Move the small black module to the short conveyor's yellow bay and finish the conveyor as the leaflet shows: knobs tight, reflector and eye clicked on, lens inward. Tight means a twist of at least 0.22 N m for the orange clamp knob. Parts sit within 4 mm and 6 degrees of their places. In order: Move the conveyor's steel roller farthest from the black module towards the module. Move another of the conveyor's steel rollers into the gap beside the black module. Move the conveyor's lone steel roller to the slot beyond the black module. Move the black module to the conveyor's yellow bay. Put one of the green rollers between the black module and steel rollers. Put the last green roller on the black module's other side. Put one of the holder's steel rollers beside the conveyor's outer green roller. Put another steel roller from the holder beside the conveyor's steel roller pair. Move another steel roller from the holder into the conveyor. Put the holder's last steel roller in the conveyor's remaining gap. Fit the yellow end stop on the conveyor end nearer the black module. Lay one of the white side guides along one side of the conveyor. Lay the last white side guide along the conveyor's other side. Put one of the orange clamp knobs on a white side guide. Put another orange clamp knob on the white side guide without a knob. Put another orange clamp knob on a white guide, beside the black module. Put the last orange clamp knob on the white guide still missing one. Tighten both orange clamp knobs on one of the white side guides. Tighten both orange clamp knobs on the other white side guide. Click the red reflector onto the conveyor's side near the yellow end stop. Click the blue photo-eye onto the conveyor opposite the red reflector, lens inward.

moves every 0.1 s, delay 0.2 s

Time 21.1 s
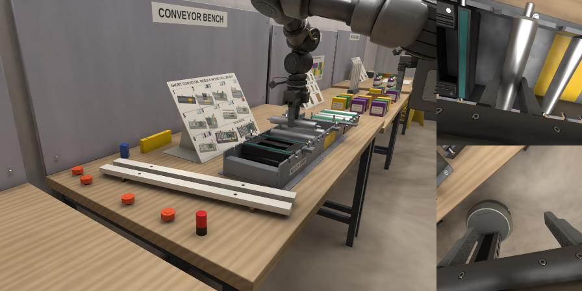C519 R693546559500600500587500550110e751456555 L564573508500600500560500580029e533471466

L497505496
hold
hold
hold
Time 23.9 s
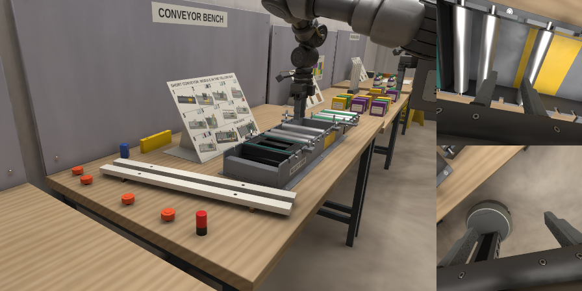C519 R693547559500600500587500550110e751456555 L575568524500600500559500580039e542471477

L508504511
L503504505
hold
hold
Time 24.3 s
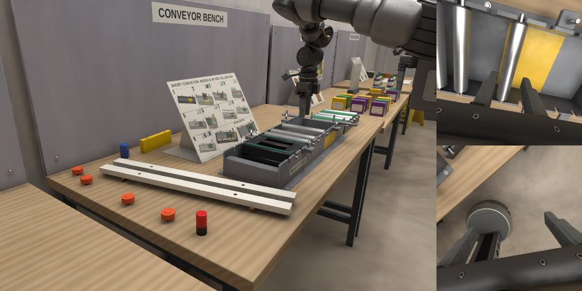C519 R693546559500600500587500550110e751456555 L581569532500600500559500580039e552473485

L500500499
hold
hold
L500507499
L500516499
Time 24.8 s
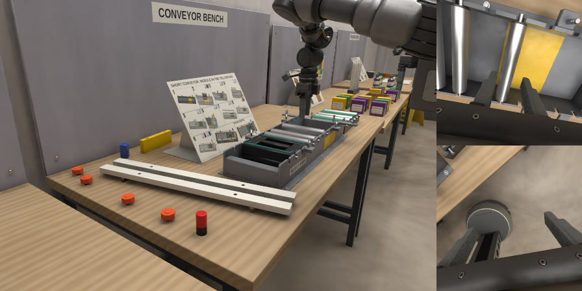C519 R693546559500600500587500550110e751456555 L581569532500600500559500580039e552473485

L500527498e501516505
L500533499
L500530499
L500523500
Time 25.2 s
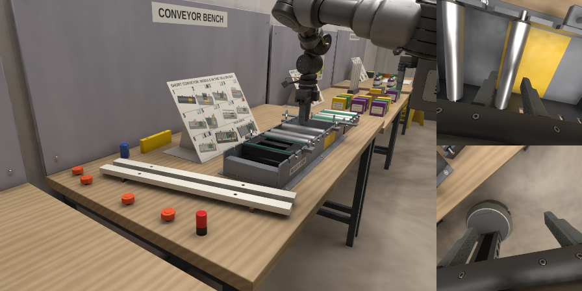C519 R693546559500600500587500550110e751456555 L581577532500600500559500580039e552477486

L500514500
L500507500
hold
hold
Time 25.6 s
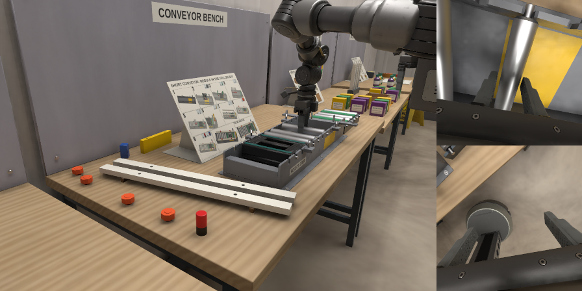C519 R693546559500600500587500550110e751456555 L581586532500600500559500580039e552484488

L500500500500500500461
hold
hold
hold
hold
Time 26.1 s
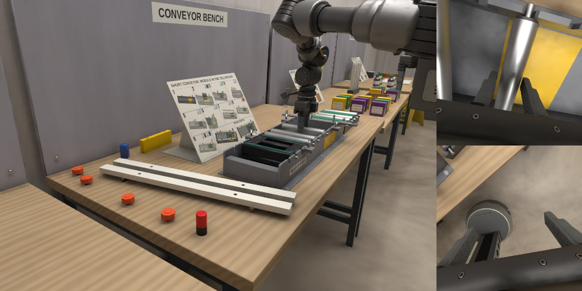C519 R693546559500600500587500550110e751456555 L582586532500600500559500580039e552484488

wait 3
L500490499
L500480499
L499471499
L497468495
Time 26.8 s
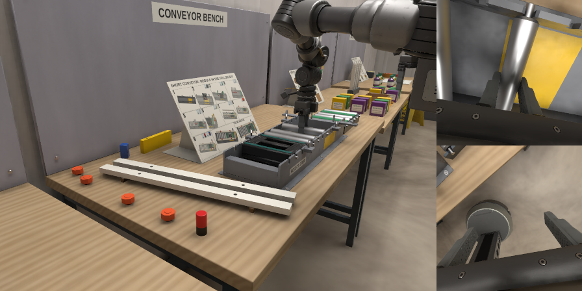C519 R693547559500600500587500550110e751456555 L582585532500600500559500580029e552484488

L487473482
L475481466e471481470
L465490452e461486459
L460494444e458489451
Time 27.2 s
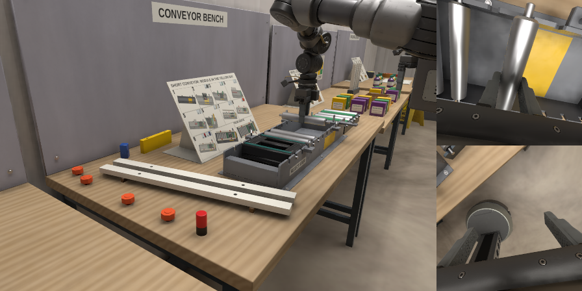C519 R693547559500600500587500550110e751456555 L580573529500600500559500580029e549475484

L458497440e458493445
L458497440e461496441
L458497440e464499437
L458497441
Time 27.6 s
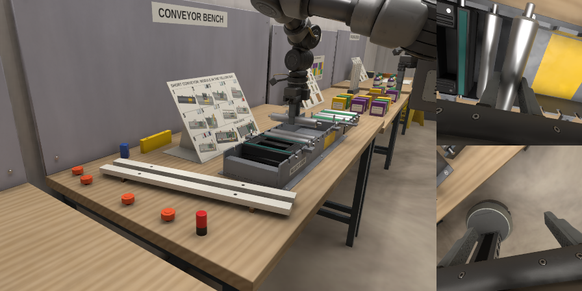C519 R693546559500600500587500550110e751456555 L564571508500600501559499580029e532471465

L457497440e470511426
L458498440
L460502443
L463507448
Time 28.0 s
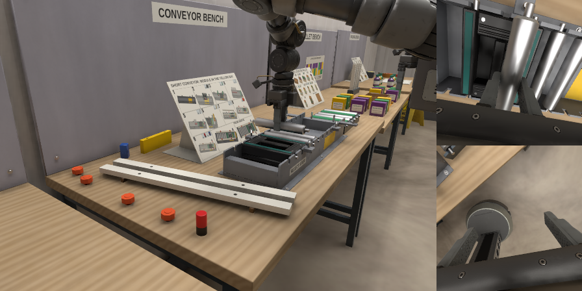C519 R693547559500600500587500550110e751456555 L546569484500600500559499580029e518472437

L474512463
L485515479
L493513492
L498508498
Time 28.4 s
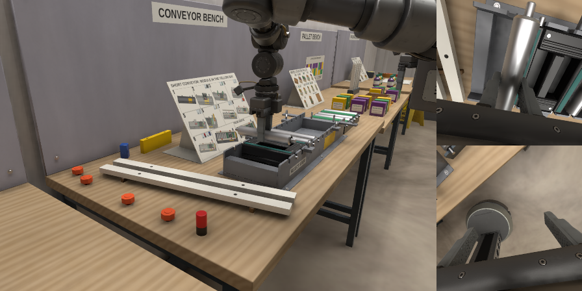C519 R693546559500600500587500550110e751456555 L531572463501600500559499580029e512479411

L500503500
hold
hold
hold
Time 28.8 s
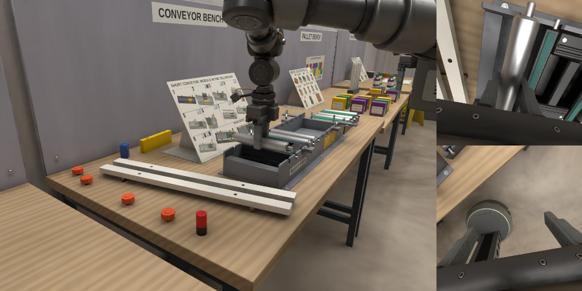C519 R693547559500600500587500550110e751456555 L529576461500600500559500580029e512482409

hold
L500508502
L500516502
L500521501
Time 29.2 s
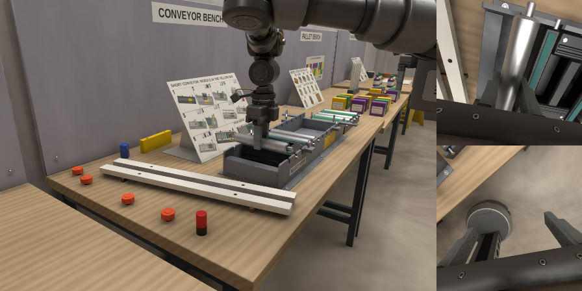C519 R693546559500600500587500550110e751456555 L529576461500600500559500580029e512482409

L500521500e498515502
L500515500
L500509500500500500510
hold
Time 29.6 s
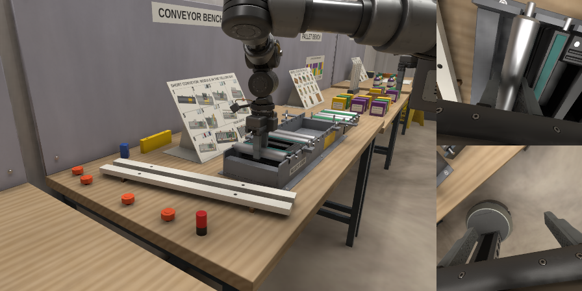C519 R693546559500600500587500550110e751456555 L529585462500600499559500580029e511486412

hold
L501499500
hold
hold
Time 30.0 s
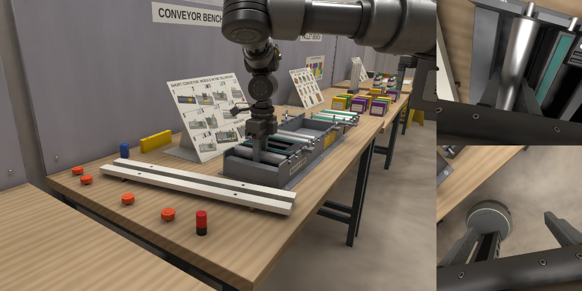C519 R693546559500600500587500550110e751456555 L529586462500600499559500580032e511488412

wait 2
L500492500
L500484500
L501475500
L503470503
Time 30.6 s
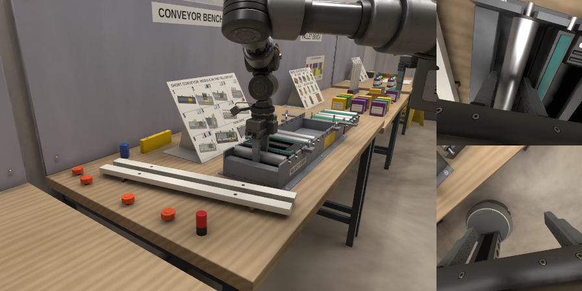C519 R693546559500600500587500550110e751456555 L529585462500600500559500580039e511487412

L511470515
L520474528
L527481539500500500500e506480546
L529487541
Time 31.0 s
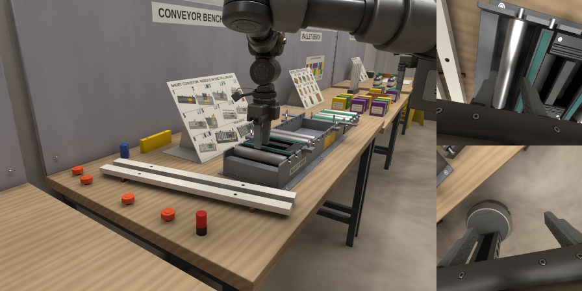C519 R693546559500600500587500550110e751456555 L531574464500600500559500581039e512482412

L524493533
L517499522
L508503510
L503504504
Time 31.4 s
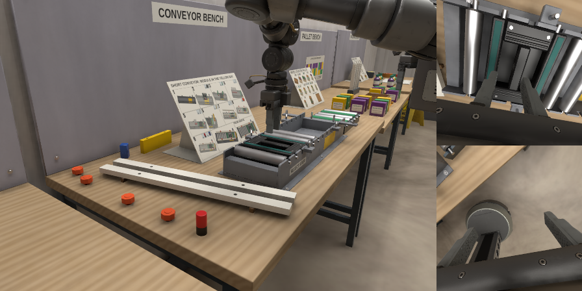C519 R693547559500600500587500550110e751456555 L542568479500600500559500580039e515476430

hold
hold
hold
L500507500
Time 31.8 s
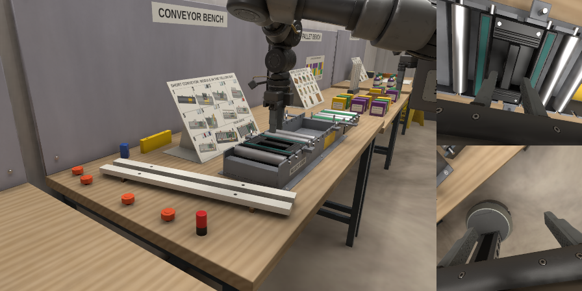C519 R693546559500600500587500550110e751456555 L544569482500600500559500581039e516476434

L500516500
L500527500
L500533500
L500530500
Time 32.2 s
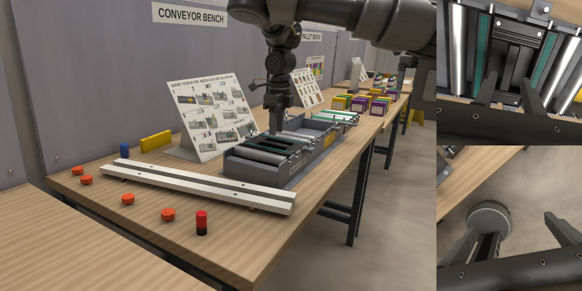C519 R693546559500600500587500550110e751456555 L544572482500600500559500581039e516478435

L500522500e500511505
L500513499
L500507500
L500503500
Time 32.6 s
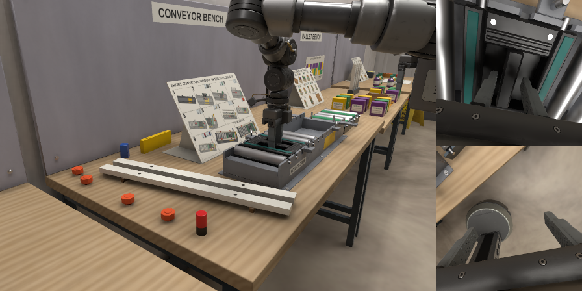C519 R693546559500600500587500550110e751456555 L544584482500600500559500580039e515486437

hold
hold
L500500500500500500461
hold
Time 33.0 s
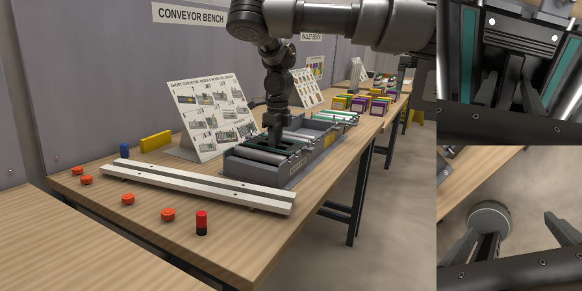C519 R693546559500600500587500550110e751456555 L544586482500600500559500580039e515486438

hold
L501499500
hold
hold
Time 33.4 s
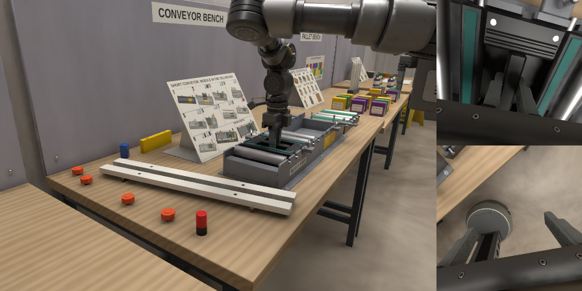C519 R693546559500600500587500550110e751456555 L544586482500600500559500580022e515486438

hold
hold
L501491500
L501481500
L500466501
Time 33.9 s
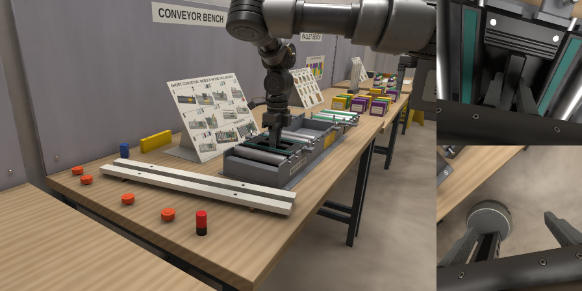C519 R693546559500600500587500550110e751456555 L544586482500600500559500580022e515486438

L501453501
L504456505
L509467511
L519481527e512485529
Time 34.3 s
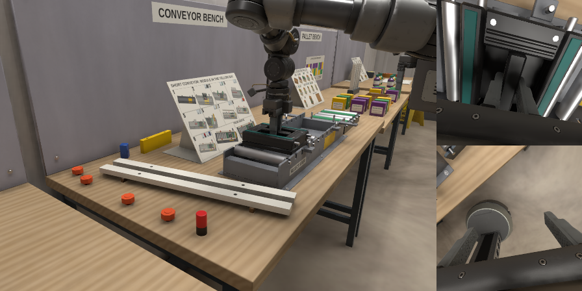C519 R693546559500600500587500550110e751456555 L544573482500600500559500581022e515480435

L529489542e519490548
L537494553e526493559
L541497555e531497560
L542497557e536499559
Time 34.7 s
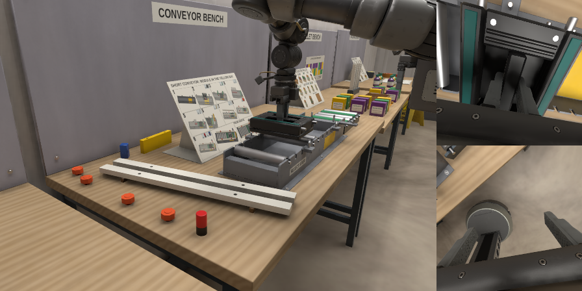C519 R693546559500600500587500550110e751456555 L553567494500600500559500581022e520474445

L541498555e539501555
L540498555e542501551
L540498555e545503548
L538499553e546505543
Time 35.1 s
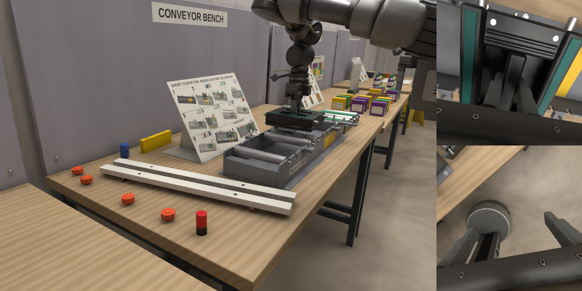C519 R693546559500600500587500550110e751456555 L570568517500600499559501581022e534474469

L535500548e545506537
L527502536e537507528
L517503523e526505518
L507503511e513504509
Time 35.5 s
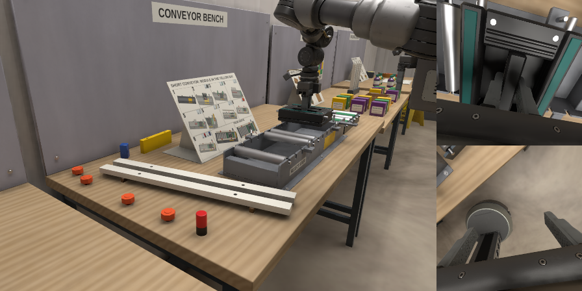C519 R693547559500600500587500550110e751456555 L585569538500600499559500580022e553477487

L501501504e504503503
Le501500501
hold
hold
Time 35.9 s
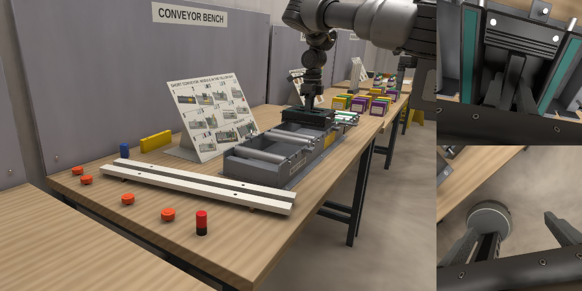C519 R693547559500600500587500550110e751456555 L589572542500600500559500580022e561480492

hold
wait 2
L500495499
hold
hold
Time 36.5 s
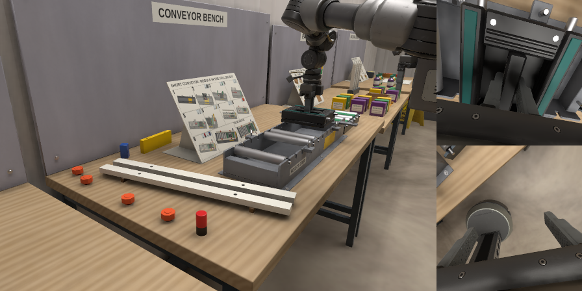C519 R693547559500600500587500550110e751456555 L589572542500600500559500580022e561480492

hold
L501503498
L501511497
L500520497
L500522499
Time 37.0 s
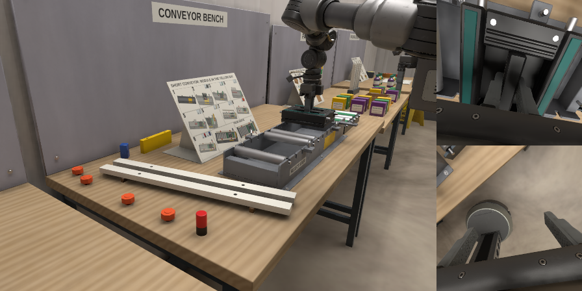C519 R693547559500600500587500550110e751456555 L589572542500600500559500581022e560480492

L501521499
L501516499
L501510499
L500507499500500500517
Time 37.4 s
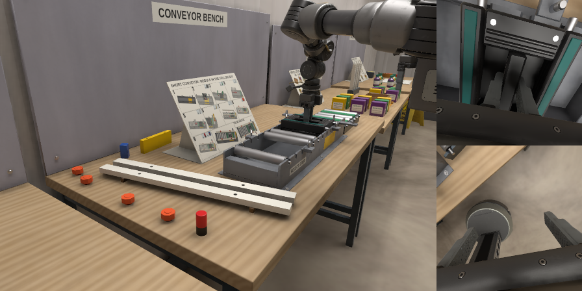C519 R693547559500600500587500550110e751456555 L589582542500600500559500580022e561487493

hold
hold
hold
hold
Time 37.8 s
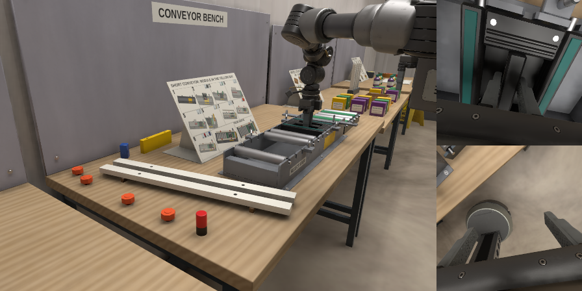C519 R693546559500600500587500550110e751456555 L589586542500600500559500580033e561490494

hold
hold
hold
L500492499e499492499
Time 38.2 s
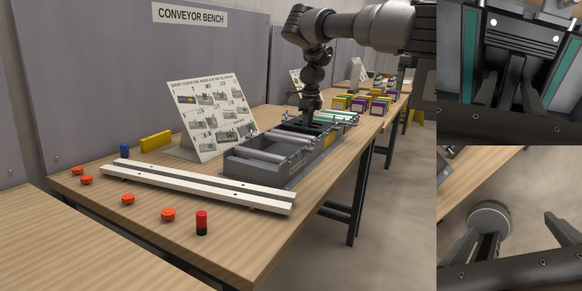C519 R693547559500600500587500550110e751456555 L589586542500600500559500580039e561490494

L500483500e499484498
L499473499
L497469495500501500500
L490469482500503500500
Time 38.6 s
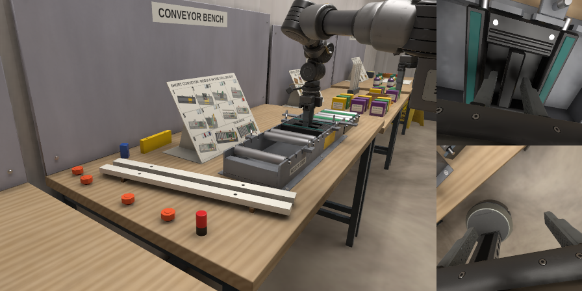C519 R693547559500600500587500550110e751456555 L589582542500600500559500580039e561487494

L480472468500505500500
L472475456500507500500
L468477448500509500500
L466479444499510500500e458478453
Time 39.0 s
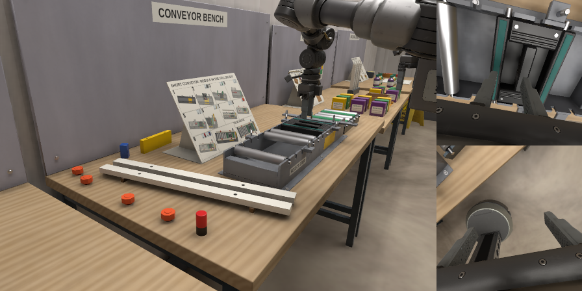C519 R693547559500600500587500550110e751456555 L583569533500600500563500577039e553478488

L466479443499510500500
L467479444499510500500
L466479443499510500500
L466479444499509500500
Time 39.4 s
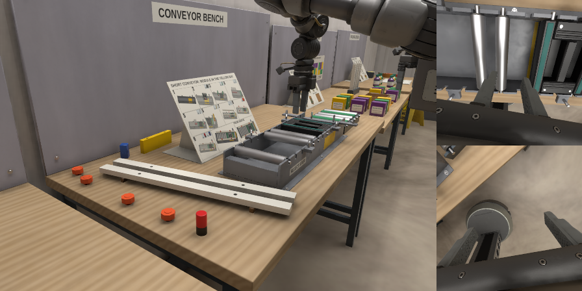C519 R693546559500600500587500550110e751456555 L569561511500600501573500568039e536469469

L465480444499509500500e477482436
L468481447499509500500e484480437
L472482452499509500500e487486440
L479486463499507500500e490495453
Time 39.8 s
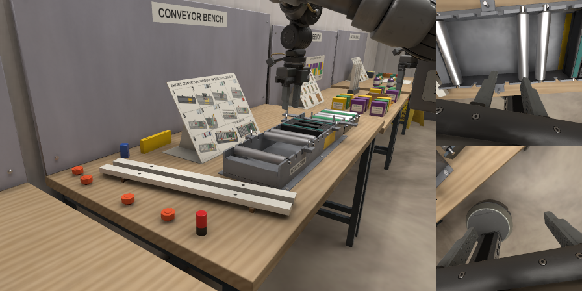C519 R693546559500600500587500550110e751456555 L555552489500600501582500558039e523463445

L485491475499504500500e494499468
L490496486499502500500
L495498493
hold
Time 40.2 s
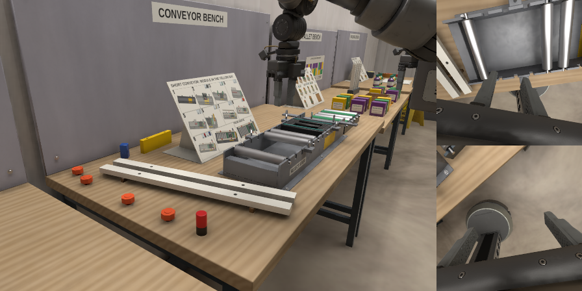C519 R693546559500600500587500550110e751456555 L547547475500600501586500551039e519460425

L500499499
hold
hold
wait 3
L500500501
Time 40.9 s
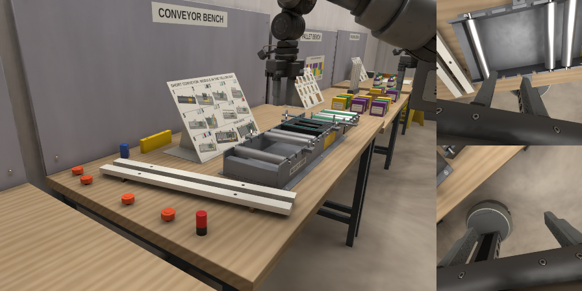C519 R693546559500600500587500550110e751456555 L546547474500600500586500550039e519460422

hold
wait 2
B500500503
B500500512
B500500526
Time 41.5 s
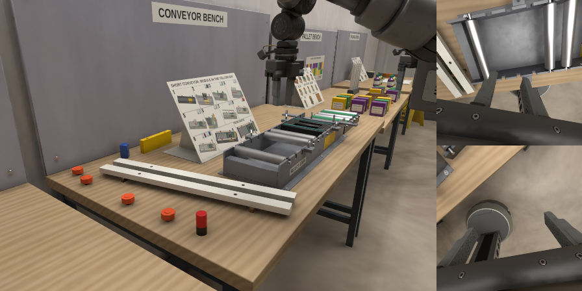C519 R693546559500600500587500550110e751456555 L546547474500600500586500550039e519460423

L499501499 B500500540
R497499499 L499501498 B501500552
B501500562
L499500499 B501500569
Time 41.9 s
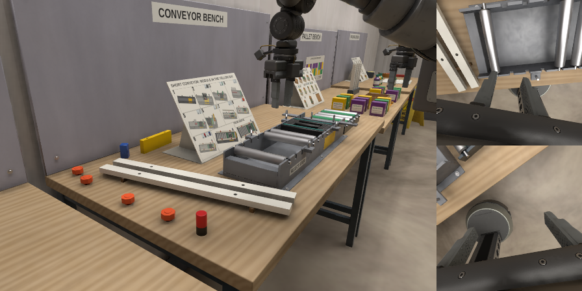C519 R682547561499600500582500557110e742456560 L543547463500600500582500558039e519460413

B501500574
B501500576
R500500500 L501500499 B500500577
B500500574
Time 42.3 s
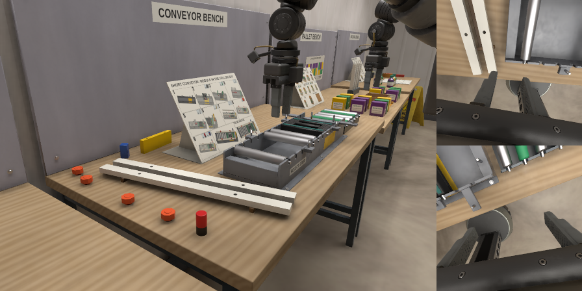C519 R653546560500600500569500573110e714456572 L537547436500600500568500573039e525460383

B501500568
L500499500 B501500560
B501500549
B500500538
